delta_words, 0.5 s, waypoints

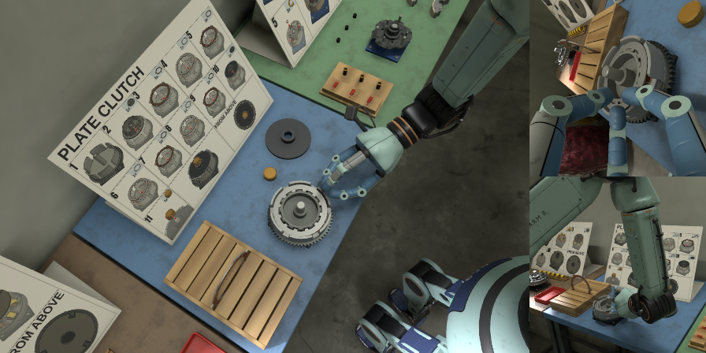R 93 658 269, -79 40 -46, 34 91 21, 11, tips 0 -14 147, 12 6 146, -12 7 147. Base. Camera 747, -5 91 41, 100 6 0

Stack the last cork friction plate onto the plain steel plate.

R left 14 up 2 near 6 tipaway 10 ccw 3 tipright 17t500500500i500500500m500500500
